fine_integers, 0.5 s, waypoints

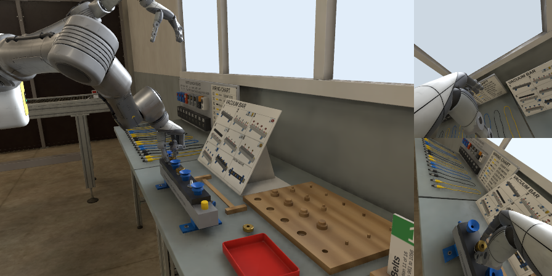R 520 -308 97, 0 -1 -100, 90 43 0, 12, tips 15 29 134, 16 69 135, 7 47 78, -11 44 69. L 674 -30 506, 0 0 -100, -100 0 0, 104, tips 9 10 133, 25 -112 135, 6 -113 135, -11 -113 131. Camera 85 -1242 415, 51 82 -24, 84 -54 -5
52018,-30814,9690,16791,26503,-66,1234,1508,2932,13401,1643,6895,13490,674,4677,7759,-1063,4355,6889,67374,-2984,50573,22212,-22212,-46,10370,877,991,13309,2492,-11246,13485,649,-11256,13531,-1138,-11317,13131

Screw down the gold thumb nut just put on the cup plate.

52002,-30865,9646,26276,17105,-150,0,1517,3784,13191,1866,5816,13193,683,4686,7185,-1061,4459,6316,67387,-2942,50573,22214,-22215,-43,10370,877,991,13309,2492,-11246,13485,649,-11256,13531,-1138,-11317,13131
